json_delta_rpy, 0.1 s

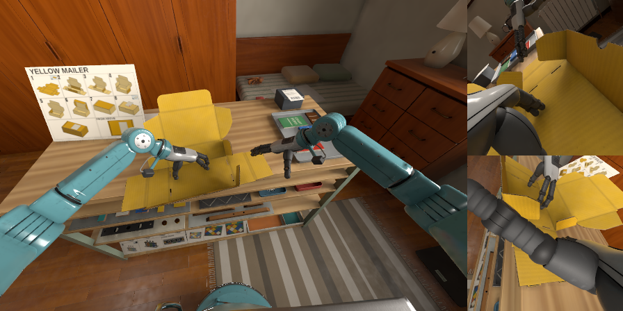R 522 -195 859, -4 -3 -100, 52 85 -5, 96, tips 122 1 32, 27 144 96, 5 153 102. L 531 125 835, 2 -2 -100, -33 94 -3, 96, tips 15 12 122, 21 -106 124, 4 -106 125. Base. Head -4 48. Camera 156 -6 1333, 67 -5 -74, -7 -100 0

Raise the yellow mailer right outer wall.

{"right": {"position": {"x": 8.7, "y": 5.3, "z": -5.6}, "rotation": {"roll": -1.0, "pitch": 0.6, "yaw": -3.9}}, "left": {"grip": 0.91}}
